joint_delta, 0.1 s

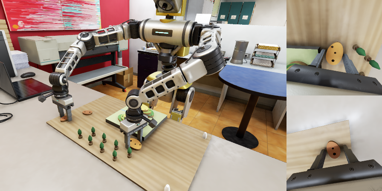R joints 76 35 -111 57 -84 59 -159, 532 -301 22, 0 0 -100, 2 -100 0, 56. L joints 80 19 -119 76 -92 57 -40, 469 100 21, 0 0 -100, 98 -18 0, 57. Torso joints 440. Base. Camera 894 417 496, -76 -50 -43, -56 82 4

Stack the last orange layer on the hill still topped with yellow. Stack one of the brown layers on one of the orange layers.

R500500500499500500495473 L500500500500500501500481
